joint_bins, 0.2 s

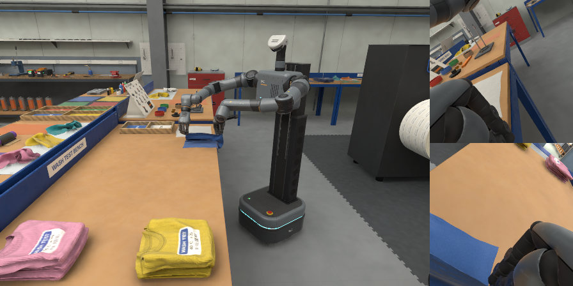R joints 54 55 -57 88 79 -53 -8, 663 -186 70, -5 -5 -100, 69 72 -7, 0, tips 14 44 124, 24 49 124, 6 50 124, -13 47 121. L joints 68 40 -72 93 123 -55 -56, 471 -70 73, -20 -18 -96, 27 93 -23, 0, tips 13 -44 122, 24 -47 124, 6 -52 127, -13 -48 121. Torso joints 649. Base. Camera 1422 1277 606, -52 -78 -35, -83 55 1

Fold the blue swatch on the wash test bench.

135 115 123 113 127 121 128 0 128 128 128 128 128 128 128 128 128 128 128 128 117 127 137 116 138 120 108 0 128 128 128 128 128 128 128 128 128 128 128 128 128 128 128 128
